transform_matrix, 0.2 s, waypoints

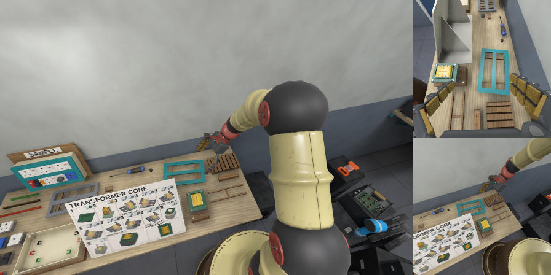R 528 88 952, -1 56 -83, 100 3 1, 132. Base. Camera 53 174 1687, 64 -15 -75, -22 -97 0
matrix: -0.027 1.000 -0.012 0.528 0.827 0.029 0.561 0.088 0.561 0.005 -0.828 0.952; gripper: 0.132
base: 0.000 0.000 0.000

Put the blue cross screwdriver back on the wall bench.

matrix: -0.024 1.000 -0.017 0.507 0.820 0.030 0.572 0.057 0.572 0.000 -0.820 0.947
